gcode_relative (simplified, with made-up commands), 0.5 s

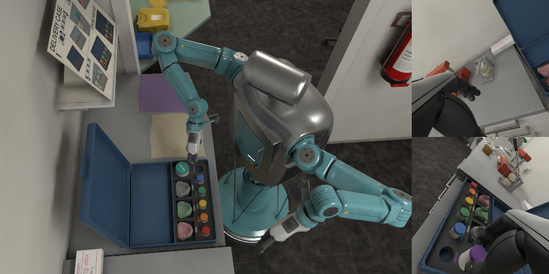R 352 -66 107, 0 -1 -100, 65 76 -1, 22, tips 15 28 124, 21 65 125, 4 65 125. L 329 416 339, 0 0 -100, -100 0 0, 96, tips 15 12 123, 21 -106 124, 4 -106 125. Base. Camera 724 604 1454, -29 -46 -84, -88 48 4

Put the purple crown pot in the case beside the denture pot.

T1 G91 G1 X-9.5 Y20.1 Z-36.1 A-0.2 B-0.1 C0.7 S7.6
T1 M100 (thumb) -0.3 -2.6 0.4
T1 M100 (index) 0.4 2.4 0.0
T1 M100 (middle) -0.4 2.0 0.1
